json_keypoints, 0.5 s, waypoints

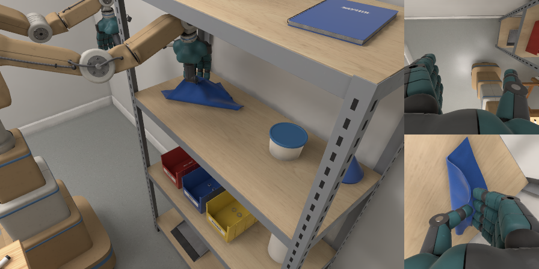R 731 -348 1131, 22 10 -97, 77 60 23, 0, tips 0 -11 176, 43 13 182, 14 13 182, -14 13 182, -43 13 182. L 653 242 1045, 0 0 -100, 0 -100 0, 156, tips 0 97 180, 43 -93 183, 14 -93 183, -14 -93 183, -43 -93 183. Camera 112 -1184 1718, 47 60 -65, 79 -61 0
{"right": {"points": [705.4, -360.1, 1247.5, 723.7, -353.9, 1128.7, 739.0, -341.9, 1133.4], "thumb": [0.0, -10.7, 176.4], "index": [42.7, 13.4, 182.2], "middle": [14.2, 13.4, 182.3], "ring": [-14.2, 13.4, 182.3], "little": [-42.7, 13.3, 182.2]}, "left": {"points": [653.0, 241.7, 1165.0, 652.8, 153.7, 1044.9, 652.8, 330.1, 1045.2], "thumb": [0.0, 96.6, 180.2], "index": [42.7, -93.4, 183.4], "middle": [14.2, -93.4, 183.4], "ring": [-14.2, -93.4, 183.4], "little": [-42.7, -93.4, 183.4]}}

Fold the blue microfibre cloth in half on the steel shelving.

{"right": {"points": [714.2, -331.6, 1246.3, 730.3, -316.6, 1127.9, 740.5, -300.2, 1133.0], "thumb": [0.0, 2.5, 170.1], "index": [42.7, 6.4, 179.3], "middle": [14.2, 6.5, 179.3], "ring": [-14.2, 6.4, 179.3], "little": [-42.7, 6.4, 179.3]}, "left": {"points": [653.4, 241.3, 1165.2, 653.1, 153.3, 1045.0, 653.1, 329.7, 1045.4]}}
